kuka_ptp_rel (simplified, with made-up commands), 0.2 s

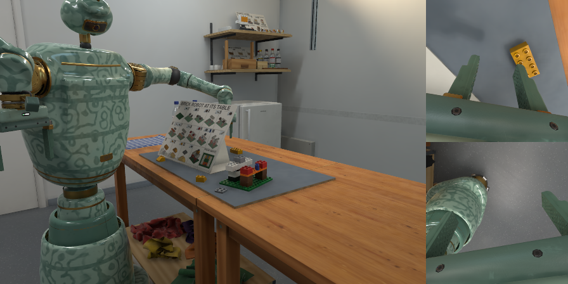R joints 14 137 -24 144 125 -50 46, 294 -373 205, 0 0 -100, 0 -100 0, 110. L joints 82 99 -91 90 -110 82 -102, 338 625 95, 1 -1 -100, 93 36 1, 45. Torso joints 256. Base. Camera 1017 -801 386, -46 87 -20, 89 46 -1

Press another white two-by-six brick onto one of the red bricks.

R: PTP_REL {A1 -0.34, A2 -0.09, A3 0.11, A4 -0.07, A5 -0.24, A6 0.12, A7 0.16}
L: PTP_REL {A1 2.57, A2 4.09, A3 -5.04, A4 -2.33, A5 2.70, A6 -2.37, A7 -7.04}
SET_torso({t1 0.8})
